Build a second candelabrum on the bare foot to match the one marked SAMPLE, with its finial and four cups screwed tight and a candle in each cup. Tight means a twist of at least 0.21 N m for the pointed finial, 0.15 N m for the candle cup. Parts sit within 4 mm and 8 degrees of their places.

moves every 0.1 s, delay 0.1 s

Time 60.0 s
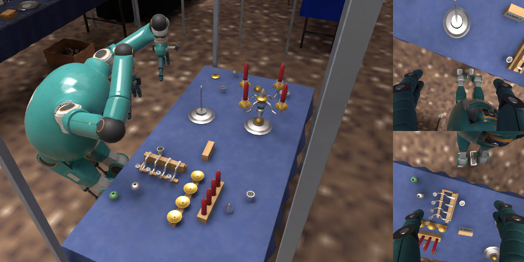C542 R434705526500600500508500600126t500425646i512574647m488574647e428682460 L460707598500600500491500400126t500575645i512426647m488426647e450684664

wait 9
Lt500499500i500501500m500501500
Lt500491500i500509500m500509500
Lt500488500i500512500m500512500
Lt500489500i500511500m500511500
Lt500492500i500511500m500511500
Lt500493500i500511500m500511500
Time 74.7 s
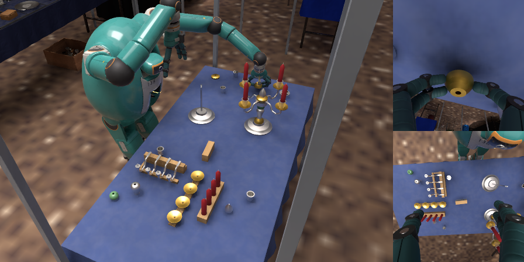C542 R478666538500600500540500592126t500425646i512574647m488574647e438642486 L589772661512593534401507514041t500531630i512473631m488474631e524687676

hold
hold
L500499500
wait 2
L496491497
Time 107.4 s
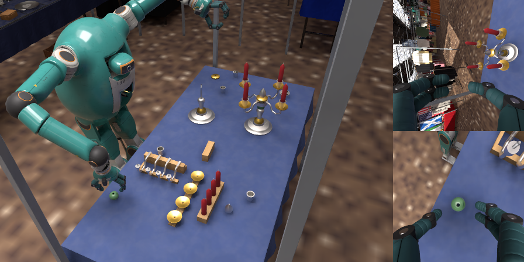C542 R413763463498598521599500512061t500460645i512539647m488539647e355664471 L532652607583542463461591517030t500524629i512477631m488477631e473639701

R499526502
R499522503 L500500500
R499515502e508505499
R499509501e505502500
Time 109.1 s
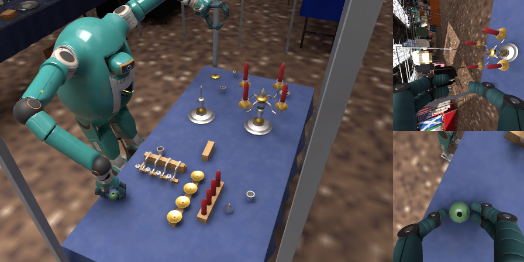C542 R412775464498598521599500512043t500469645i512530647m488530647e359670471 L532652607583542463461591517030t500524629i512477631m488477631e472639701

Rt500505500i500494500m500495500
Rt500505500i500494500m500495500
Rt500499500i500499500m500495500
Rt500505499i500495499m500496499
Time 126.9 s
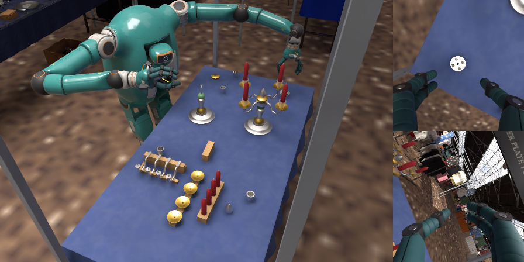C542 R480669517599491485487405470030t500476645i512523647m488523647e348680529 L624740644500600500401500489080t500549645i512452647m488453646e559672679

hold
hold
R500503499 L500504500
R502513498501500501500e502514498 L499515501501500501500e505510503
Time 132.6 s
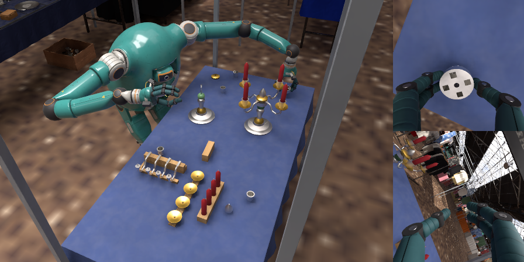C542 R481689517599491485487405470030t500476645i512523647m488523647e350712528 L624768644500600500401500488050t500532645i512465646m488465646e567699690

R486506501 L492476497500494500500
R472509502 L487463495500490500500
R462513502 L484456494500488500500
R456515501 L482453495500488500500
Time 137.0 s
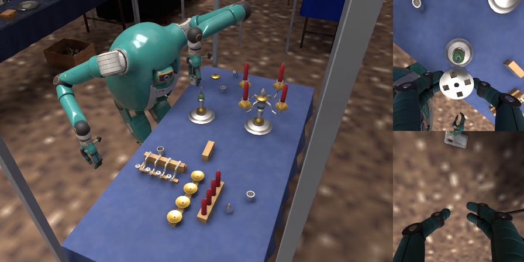C542 R365817547502600495585496448030t500476645i512523647m488523647e329731610 L498721596500600501530501405050t500532645i512465647m488465646e555655644

R506551522498501500500e519522516
R506551521
R505550520499500499500
R504550520499501499500
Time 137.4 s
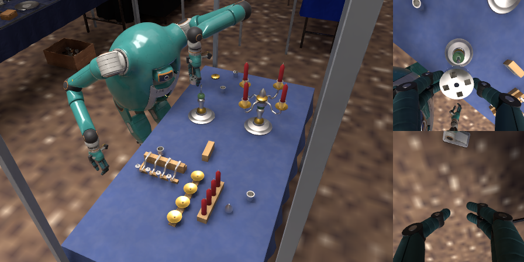C542 R367840556502600493585495447030t500476645i512523647m488523647e337741617 L498721596500600501530501404050t500532645i512465647m488465646e555655644

R505550521498501500500e521520506
R505550521
R505549520499500500500
R505547520499501499500
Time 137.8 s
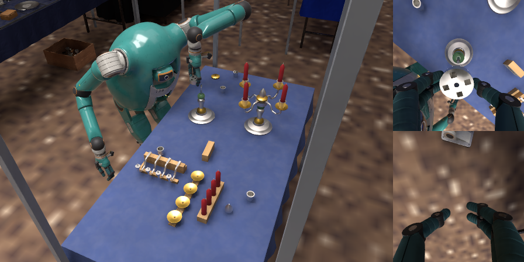C542 R369862565503600491585493447030t500476645i512523647m488523647e346750620 L498721596500600501530501404050t500532645i512465647m488465646e555655644

R504544518e527521501
R503534515499500500500
R502523511499500500500
R500513506
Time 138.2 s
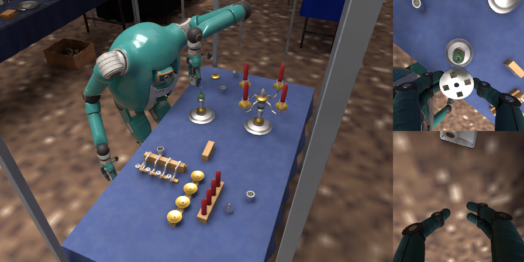C542 R371879572504599490584491447030t500476645i512523647m488523647e357759619 L498721596500600502530501404050t500532645i512465647m488465646e555655644

hold
Lt500475492i500522494
hold
hold
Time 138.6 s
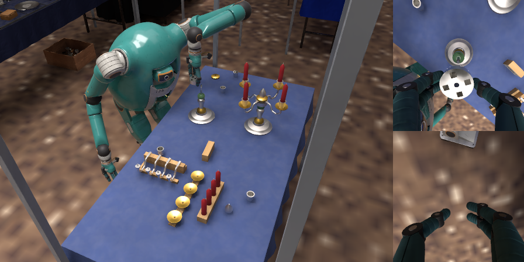C542 R371881573504599490584491447030t500476645i512523647m488523647e358760619 L498721596500600501530501404050t500532645i512465646m488465646e555655644

L506501502
L512503504
L517505506
L517507506500500499500
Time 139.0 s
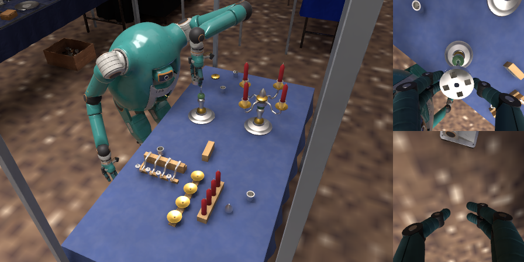C542 R371881573504599490584491447030t500476645i512523647m488523647e358760619 L502722597500600501529501404050t500532645i512465646m488465646e556656646

L510506504
L503503501
L500501500
L500501500
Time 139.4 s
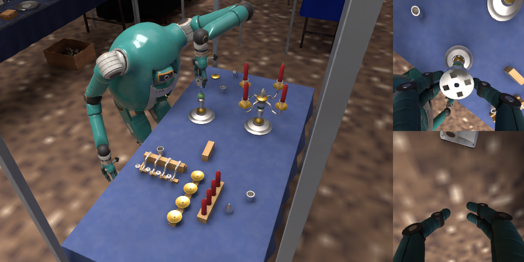C542 R371881573504599490584491447030t500476645i512523647m488523647e358760619 L505724599501600501530501405050t500532645i512465646m488465646e558659650

hold
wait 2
L499499500
L499500499500500501500
L499501499
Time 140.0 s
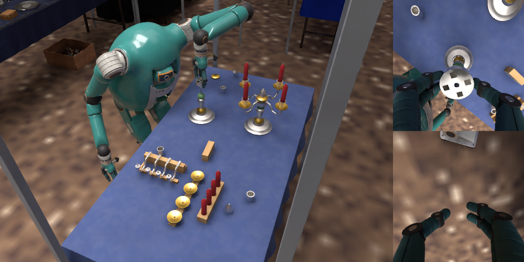C542 R371881573504599490584491447030t500476645i512523647m488523647e358760619 L505725599501600501530501404050t500532645i512465646m488465646e558659650

L500502500
L500503501
L500504500
L500503500
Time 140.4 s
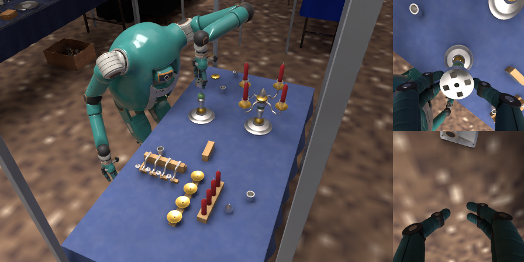C542 R371881573504599490584491447030t500476645i512523647m488523647e358760619 L505726599500600501530501405050t500532645i512465646m488465646e559660650

L500502500
hold
hold
hold
L500506500
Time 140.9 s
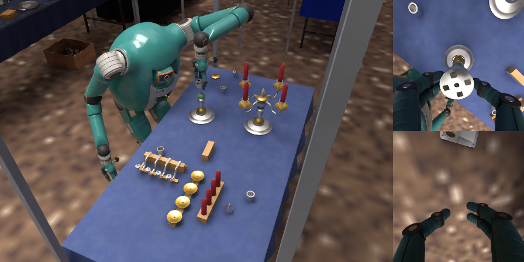C542 R371881573504599490584491447030t500476645i512523647m488523647e358760619 L505727598500600501530501405050t500532645i512465646m488465646e559660649

L500514500
L500521501
L500523500500500501500
L500519500
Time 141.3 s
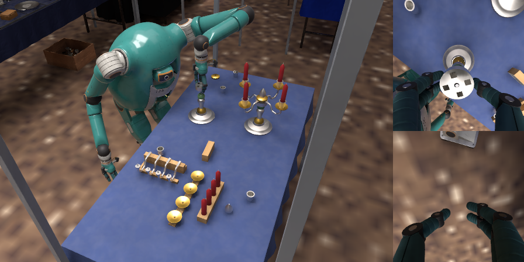C542 R371881573504599490584491447030t500476645i512523647m488523647e358760619 L505733599500600502530501404050t500532645i512465646m488465646e560663648

L500512501e501503499
L500506500
L500504500t500481495i500516496m500516497
Lt500493499i500506499m500506499
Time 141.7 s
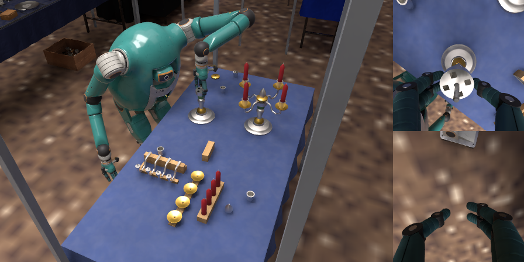C542 R371881573504599490584491447030t500476645i512523647m488523647e358760619 L505740599499600502530502405050t500532645i512465646m488465646e560666647

Lt500501500i500499500m500499500
Lt500502500i500498500m500498500
Lt500503500i500497500m500497500
Lt500504500i500496500m500496500
Lt500511500i500491500m500491500
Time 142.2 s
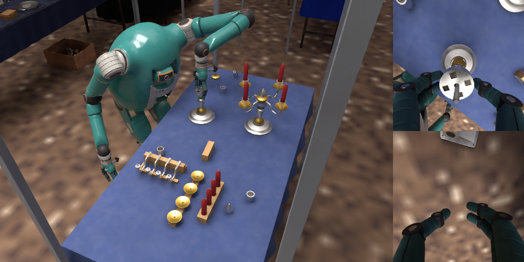C542 R371881573504599490584491447030t500476645i512523647m488523647e358760619 L505740599499600501530502405055t500535645i512463646m488462646e560666647

Li500494500m500494500
Lt500507500m500497500
hold
hold
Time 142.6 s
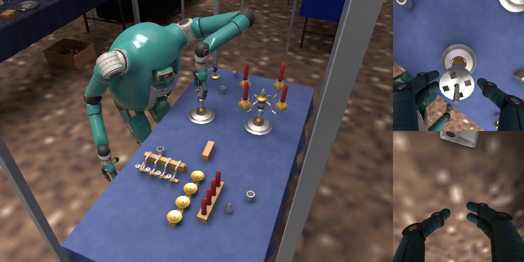C542 R371881573504599490584491447030t500476645i512523647m488523647e358760619 L505740599499600502530502405072t500545645i512456646m488456646e560667647

hold
R501500501499477502500 L500496500
R501501501498454505500e478493480 L500492500
R499500500498446506500 L500484499
R499500501498446506500 L500477499
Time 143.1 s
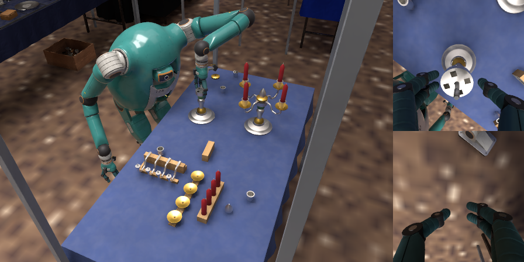C542 R371881573503599489599495487030t500476645i512523647m488523647e354759615 L505738599499600502530502404072t500545645i512456646m488456646e560666647

R500500501498445505500e488495483 L502472500
R501500500498446505500e496498493 L505469502
R501500500498446506500e499500498 L512465504
R500500500498445506500e500501500 L519462508500500500500
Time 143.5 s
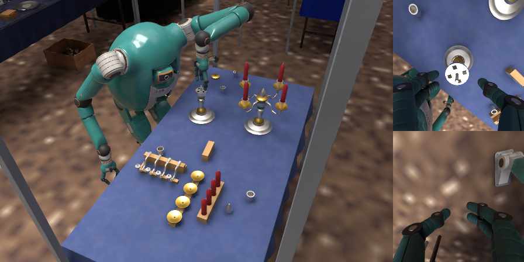C542 R371881574504599489577504564030t500476645i512523647m488523647e348756608 L507725599499600501530501404072t500545645i512456646m488456646e559660651

R500500500498445506500e500500500 L525458510
R500500501498445506500e501500501 L529457511
R500500500498445506500e501500501 L532457511
R500500500498445506500e500500501 L535457512500500499500
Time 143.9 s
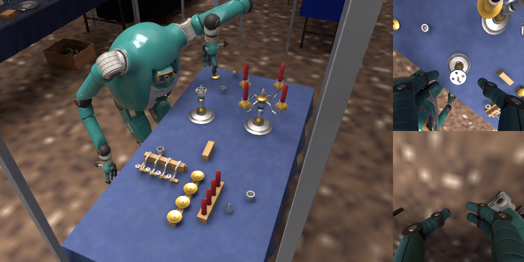C542 R371881574504599489504510599030t500476645i512523647m488523647e348756608 L518706603499600501530501405072t500545645i512456646m488456646e559655664

R500500500498445506500e500500501 L536462513
R500500500498445506500e500500501 L538467514
R500500500498445506500e500500500 L542477515
R500498499498448505500t500495500i500505500m500504500e499499500 L546487516
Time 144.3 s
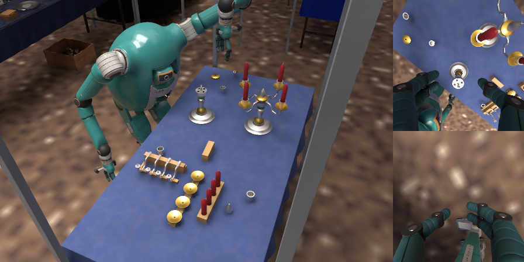C542 R371881574504599490429510570030t500476645i512523647m488523647e348757608 L535691609499600500530501404072t500545645i512456646m488456646e559654676

R501490495499466503500t500494500i500506500m500506500 L549496517
R502481490500484502500 L551501519
R505469483500491501500t500497500 L551503519
R507459478500491500500 L552502519
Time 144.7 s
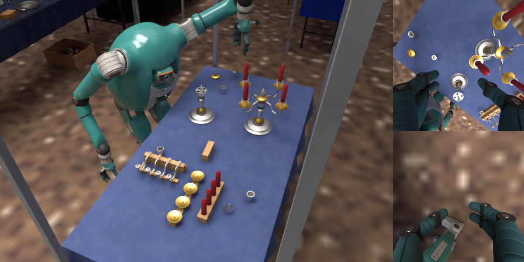C542 R372875570504599490406507533040t500471645i512528647m488528647e345754607 L556689617499600501530501404072t500545645i512456646m488456646e559658685

R509455476501491500500 L552501520
R510454475501490501500 L552502520
R510453474501489501500 L550506519e499504509
R510451472500489500500 L549513518
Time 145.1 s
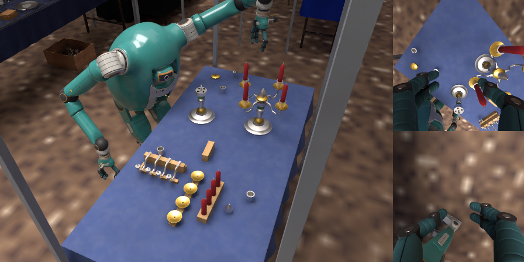C542 R376855560504600491402505518042t500470645i512529647m488529647e335745601 L579690626499600501530501404072t500545645i512456646m488456646e560662691

R510451471500489500500 L547520517499500499500
R510451473501489501500 L545526517
R511451472501488501500 L543527516
R511453471501488500500 L538524514
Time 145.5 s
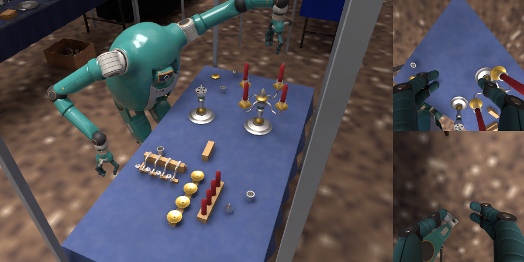C542 R380834548504600492400504501042t500470645i512529647m488529647e327733588 L599699634499600500530500404072t500545645i512456646m488456646e560665693

R511454471501488501500e494473463 L527517510
R513454472500488501500 L516509506
R515454472500488501500 L507504503
R516454473501487501500 L502501500500500499500
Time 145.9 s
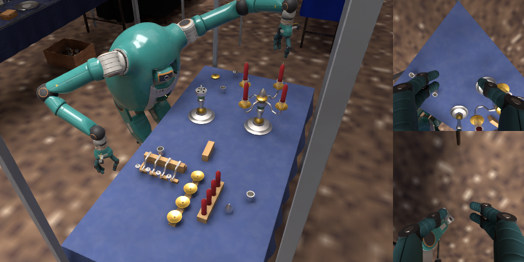C542 R386813536504600494401503483042t500470645i512529647m488529647e325721572 L609705638499600500530500404072t500545645i512456646m488456646e562668692

R517455474501487501500
R518456473501486501500
R521456472501485500500
R523456472501485501500
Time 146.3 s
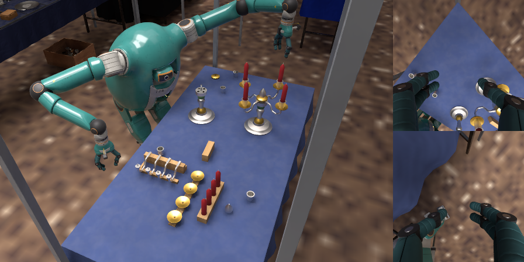C542 R393793524504600496407502463042t500470645i512529647m488529647e327708556 L609706638500600500530500404072t500545645i512456646m488456646e562668692

R525457473500485501500
R527458474500484501500
R529460475501483501500
R530462475501483501500
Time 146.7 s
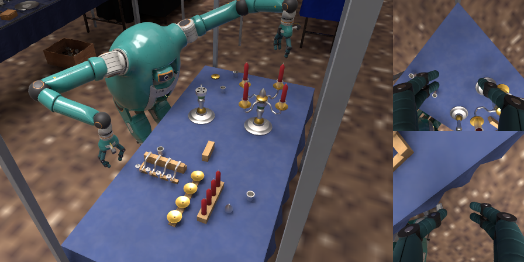C542 R405775513503600497419501442042t500470645i512529647m488529647e334698543 L609706638500600500530500404072t500545645i512456646m488456646e562668692

R534464476501482501500
R537467478501482501500
R538470479500482501500
R536473480500483501500
